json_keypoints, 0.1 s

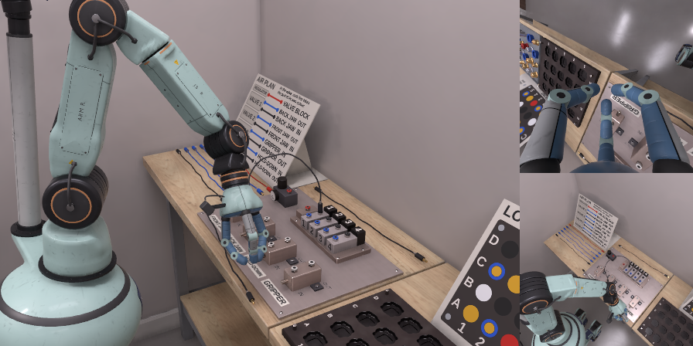R 220 -286 130, -15 -54 -83, 27 78 -56, 20, tips 0 -20 147, 15 9 146, -15 9 147. Camera -279 -1015 755, 53 73 -44, 81 -59 -2
{"arm": {"points": [238.4, -220.6, 229.4, 214.9, -301.5, 141.5, 225.9, -270.2, 119.0], "thumb": [0.0, -19.8, 146.6], "index": [14.9, 8.5, 146.3], "middle": [-14.9, 8.6, 146.6]}}

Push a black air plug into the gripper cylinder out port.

{"arm": {"points": [234.0, -195.0, 206.0, 212.3, -284.3, 125.9, 225.7, -252.8, 99.0], "thumb": [0.0, -19.9, 146.7], "index": [17.2, 9.4, 146.4], "middle": [-17.2, 9.8, 146.8]}}
